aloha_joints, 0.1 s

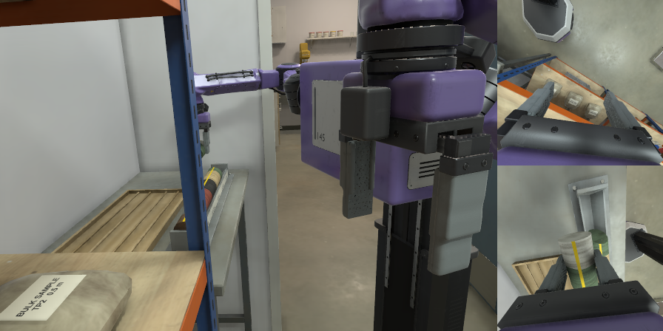R joints 75 114 105 115 -50 -107 -31, 317 -543 140, -1 1 -100, -92 40 1, 51. L joints 135 97 76 126 -1 -163 107, 329 400 270, 0 0 -100, 0 100 0, 94. Torso joints 761. Base. Camera 527 618 403, -30 -91 -27, -94 33 -5
[2.355, 1.697, 1.333, 2.201, -0.023, -2.848, 1.865, 1.00, 1.301, 1.993, 1.828, 2.002, -0.864, -1.869, -0.543, 0.54, 0.761, 0.000, 0.000, 0.000]

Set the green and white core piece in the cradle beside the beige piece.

[2.355, 1.700, 1.332, 2.201, -0.024, -2.849, 1.863, 1.00, 1.330, 2.098, 1.774, 2.013, -0.877, -1.849, -0.658, 0.43, 0.761, 0.000, 0.000, 0.000]
